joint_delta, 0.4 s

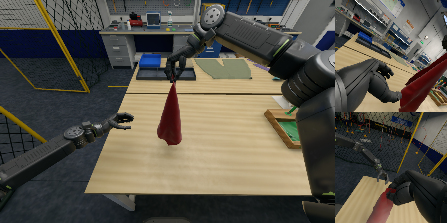R joints 106 25 -91 67 139 -79 -23, 523 -21 407, -41 11 -91, 26 97 0, 0, tips 12 38 102, 17 46 105, 3 47 104, -10 42 102, -23 44 92. L joints 21 65 -42 108 150 -19 -9, 494 172 208, 0 -98 -21, -100 0 0, 44, tips 12 -11 104, 17 -67 105, 3 -67 105, -11 -68 102, -23 -69 91. Torso joints 765. Base. Head 0 45. Camera 135 1 637, 70 0 -71, 0 -100 0

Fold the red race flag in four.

R500499500497500498499500t502505498i500495499m500499499r500500500l500500500 L565450470417471425521493t501492500i500503500m500502500r500504500l500504500 B500500500
